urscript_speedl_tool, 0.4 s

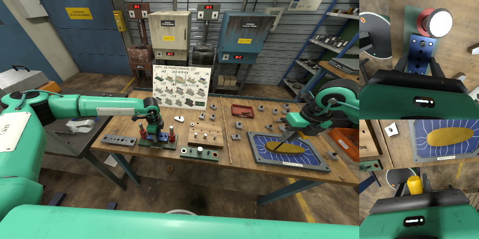R 428 397 278, 0 100 0, 100 0 -6, 19. L -128 555 412, 0 100 -1, 14 1 99, 59. Base. Head 3 46. Camera 616, 0 72 70, 100 0 0

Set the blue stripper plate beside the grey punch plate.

speedl(in_tool([0.000, 0.000, 0.001, 0.00, 0.00, 0.00]), a=5) # right
rq_move(229) # right
speedl(in_tool([0.000, 0.000, -0.011, 0.00, 0.00, 0.00]), a=5) # left
rq_move(149) # left
set_base([0.000, 0.000, 0.000])
set_head([0.00, 0.00])
